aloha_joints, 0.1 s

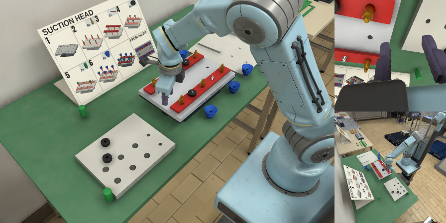R joints -53 28 -52 118 15 56 124, 467 93 154, 0 1 -100, -41 91 1, 41. Torso joints 530. Base. Camera 31 583 769, 46 -50 -73, -74 -67 0
[-0.920, 0.487, -0.906, 2.064, 0.269, 0.976, 2.160, 0.57, 0.530, 0.000, 0.000, 0.000]

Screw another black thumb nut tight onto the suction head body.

[-0.887, 0.491, -0.760, 1.984, 0.207, 0.981, 1.912, 0.57, 0.530, 0.000, 0.000, 0.000]
